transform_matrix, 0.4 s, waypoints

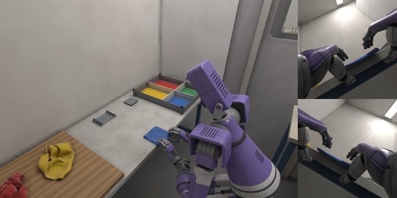R 425 -50 800, 90 26 -36, 35 10 93, 69, tips 14 5 124, 21 89 125, 4 89 125, -13 89 122. L 426 62 801, 90 -24 -36, -35 9 -93, 70, tips 15 -4 125, 21 -89 125, 4 -90 125, -12 -90 122. Base. Camera -76 853 1760, 52 -67 -52, -80 -60 -2
right matrix: -0.276 0.347 0.896 0.425 0.961 0.097 0.258 -0.050 0.003 0.933 -0.360 0.800; gripper: 0.069; thumb: 0.014 0.005 0.124; index: 0.021 0.089 0.125; middle: 0.004 0.089 0.125; ring: -0.013 0.089 0.122
left matrix: -0.262 -0.348 0.900 0.426 -0.965 0.095 -0.244 0.062 -0.001 -0.933 -0.360 0.801; gripper: 0.070; thumb: 0.015 -0.004 0.125; index: 0.021 -0.089 0.125; middle: 0.004 -0.090 0.125; ring: -0.012 -0.090 0.122
base: 0.000 0.000 0.000

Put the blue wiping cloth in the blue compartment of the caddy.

right matrix: -0.276 0.350 0.895 0.456 0.961 0.099 0.258 -0.047 0.002 0.932 -0.363 0.792; thumb: 0.015 0.005 0.124; ring: -0.013 0.090 0.122
left matrix: -0.262 -0.351 0.899 0.457 -0.965 0.096 -0.244 0.060 -0.001 -0.932 -0.363 0.790; thumb: 0.015 -0.005 0.125; middle: 0.004 -0.089 0.125; ring: -0.012 -0.089 0.122
